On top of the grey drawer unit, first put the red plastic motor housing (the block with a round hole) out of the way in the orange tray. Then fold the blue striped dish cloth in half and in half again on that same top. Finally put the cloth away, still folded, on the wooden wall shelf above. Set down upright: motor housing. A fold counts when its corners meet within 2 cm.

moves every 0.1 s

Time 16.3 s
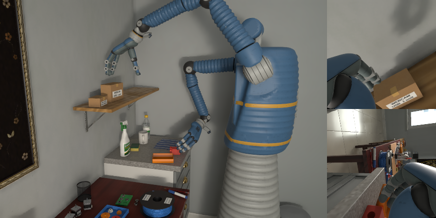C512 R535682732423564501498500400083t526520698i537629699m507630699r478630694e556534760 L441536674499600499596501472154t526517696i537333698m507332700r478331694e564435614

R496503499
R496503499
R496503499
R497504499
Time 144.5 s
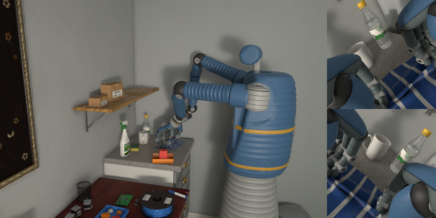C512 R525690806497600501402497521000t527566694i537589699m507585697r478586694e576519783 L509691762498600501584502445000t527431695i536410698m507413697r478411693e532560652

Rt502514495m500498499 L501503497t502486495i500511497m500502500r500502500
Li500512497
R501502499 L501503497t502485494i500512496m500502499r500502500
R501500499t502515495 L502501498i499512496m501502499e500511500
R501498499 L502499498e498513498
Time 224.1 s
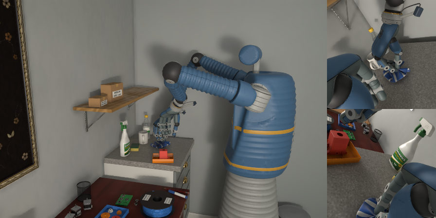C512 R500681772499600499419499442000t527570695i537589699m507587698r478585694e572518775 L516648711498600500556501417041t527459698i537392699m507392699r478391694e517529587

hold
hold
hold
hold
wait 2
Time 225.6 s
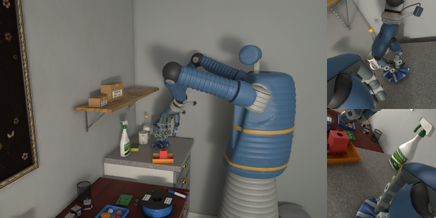C512 R500681772499600499419499442000t527570695i537589699m507587698r478585694e572518774 L516648711498600500556501417041t527459698i537392699m507392699r478391694e517529587

hold
Ri500489496
hold
hold
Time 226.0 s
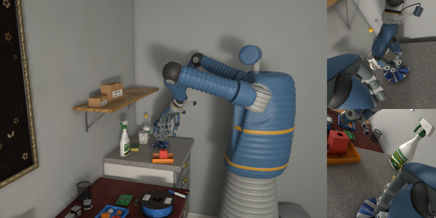C512 R500681772499600499419499442000t528572695i537586698m507587698r478585694e572518775 L516648711498600500556501417041t527459698i537392699m507392699r478391694e517529587

hold
hold
hold
hold
hold
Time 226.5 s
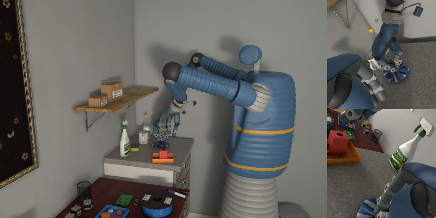C512 R500681772499600499419499442000t528572695i537586698m507587698r478585694e572518775 L516648711498600500556501417041t527459698i537392699m507392699r478391694e517529587

hold
hold
hold
hold
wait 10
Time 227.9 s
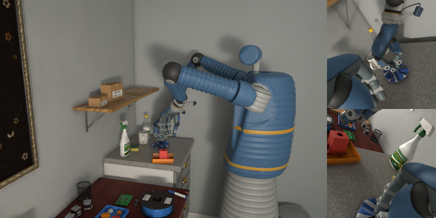C512 R500681772499600499419499442000t528572695i537586698m507587698r478585694e572518775 L516648711498600500556501417041t527459698i537392699m507392699r478391694e517529587

hold
hold
hold
hold
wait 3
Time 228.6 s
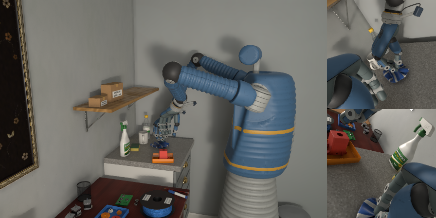C512 R500681772499600499419499442000t528572695i537586698m507587698r478585694e572518775 L516648711498600500556501417041t527459698i537392699m507392699r478391694e517529587

hold
hold
hold
hold
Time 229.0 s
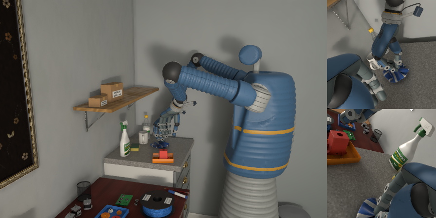C512 R500681772499600499419499442000t528572695i537586698m507587698r478585694e572518775 L516648711498600500556501417041t527459698i537392699m507392699r478391694e517529587

hold
hold
hold
hold
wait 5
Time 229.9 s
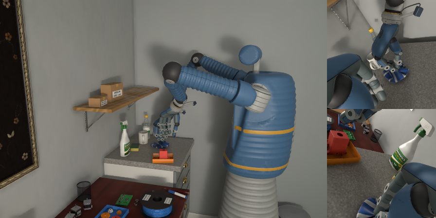C512 R500681772499600499419499442000t528572695i537586698m507587698r478585694e572518775 L516648711498600500556501417041t527459698i537392699m507392699r478391694e517529587

hold
hold
hold
hold
hold
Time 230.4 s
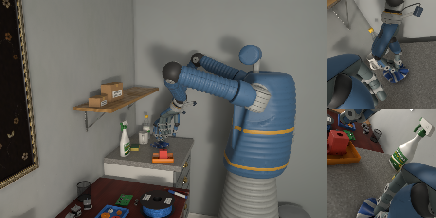C512 R500681772499600499419499442000t528572695i537586698m507587698r478585694e572518775 L516648711498600500556501417041t527459698i537392699m507392699r478391694e517529587

hold
hold
hold
hold
hold
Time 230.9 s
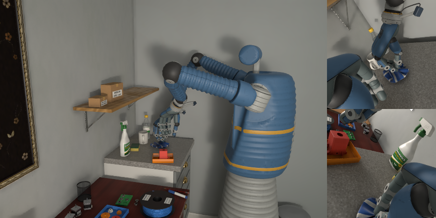C512 R500681772499600499419499442000t528572695i537586698m507587698r478585694e572518775 L516648711498600500556501417041t527459698i537392699m507392699r478391694e517529587

hold
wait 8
R500495499
R499491499
R498484499500501500500
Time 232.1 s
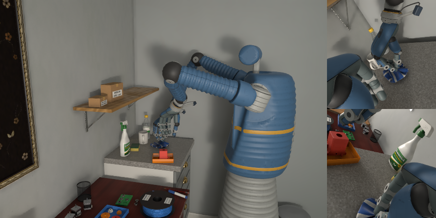C512 R500680772499600499419498442000t528572695i537586698m507587698r478585694e572518774 L516648711498600500556501417041t527459698i537392699m507392699r478391694e517529587

R498479498
R497474498500501500500
R497471498500501500500e501487489
R497470498e502486488
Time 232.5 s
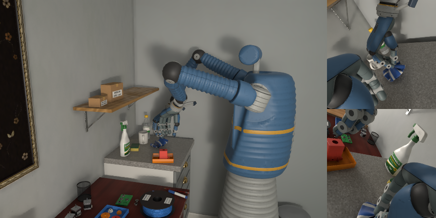C512 R499672772499600499418498443000t528572695i537586698m507587698r478585694e574512771 L516648710498600500556501417041t527459698i537392699m507392699r478391694e517529587

R498468498500502500500
R499469498
R500469498500502499500
R501470499500503499500
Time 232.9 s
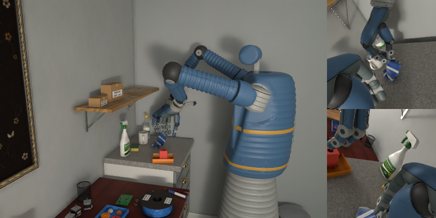C512 R498661771499600499417498445000t528572695i537586698m507587698r478585694e577505768 L516648711498600500556501417041t527459698i537392699m507392699r478391694e517529588

R502470499500506499500
R505469500500509500500
R508468500500512500500e512478490
R512467501501514500500e516476491
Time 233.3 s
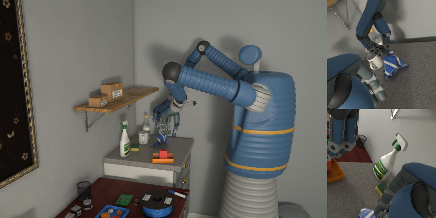C512 R499651772498600499411498454000t528572695i537586698m507587698r478585694e581496764 L516648710499600500556501417041t527459698i537392699m507392699r478391694e517529588

R515467500500514500500
R517470500500514499500
R517474500500514499500
R517480501500514499500
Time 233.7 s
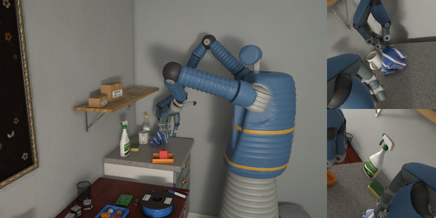C512 R505642773498600500404498471000t528572695i537586698m507587698r478585694e590486762 L516648710498600500556501417041t527459698i537392699m507392699r478391694e517529588

R518486501500514499500
R519491500500514500500
R521495499500514499500
R522496498500514499500
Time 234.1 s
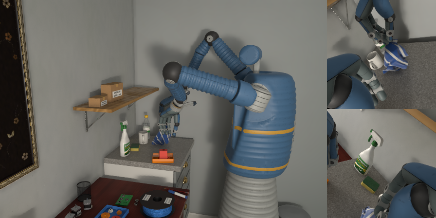C512 R511639774498600499401498488000t528572695i537586698m507587698r478585694e594480757 L516648711498600500556501417041t527459698i537392699m507392699r478391694e517529588

R524497498500514499500
R524497498501514499500
R525498498501514499500
R525498497500514498500
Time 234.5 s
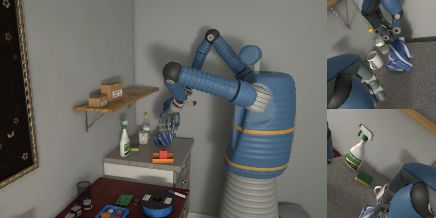C512 R519638774497600500400497505000t528572695i537586698m507587698r478585694e593477743 L516648710498600500556501417041t527459698i537392699m507392699r478391694e517529588

R525498497500514498500
R524497499500513498500
R522498499500512499500
R518499499500509499500
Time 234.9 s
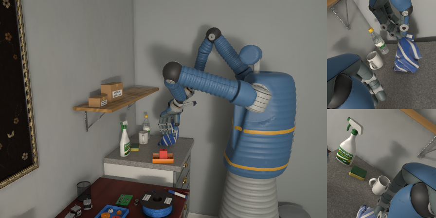C512 R526637774498600500402498521000t528572695i537586698m507587698r478585694e593476732 L516648711498600500556501417041t527459698i537392699m507392699r478391694e517529588

R513500498500507499500
R508499498
hold
hold
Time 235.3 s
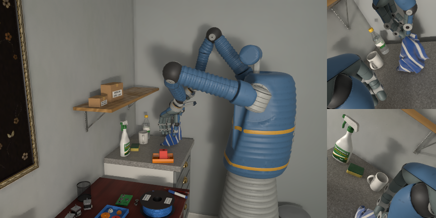C512 R529637774498600500403498526000t528572695i537586698m507587698r478585694e593476728 L516648710498600500556501417041t527459698i537392699m507392699r478391694e517529588

hold
hold
hold
hold
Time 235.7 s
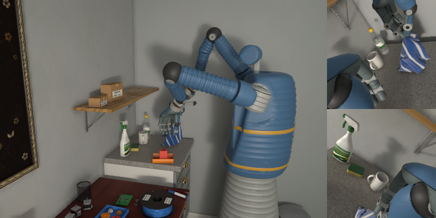C512 R529637774499600500403499526000t528572695i537586698m507587698r478585694e593475729 L516648710498600500556501417041t527459698i537392699m507392699r478391694e517529588

hold
hold
hold
hold
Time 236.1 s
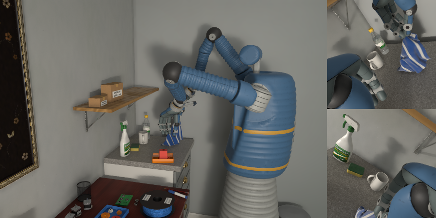C512 R529637774499600500403499525000t528572695i537586698m507587698r478585694e593475729 L516648710498600500556501417041t527459698i537392699m507392699r478391694e517529588

hold
hold
hold
hold
